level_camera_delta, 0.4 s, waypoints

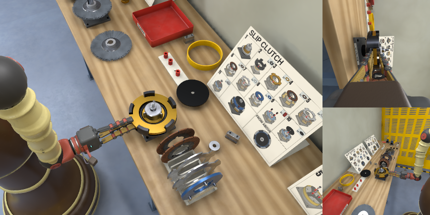R -125 877 492, 87 7 49, 6 -100 3, 20. Base. Camera 962, 0 84 54, 100 0 0

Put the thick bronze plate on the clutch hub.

R486497492501500500499 B500500500
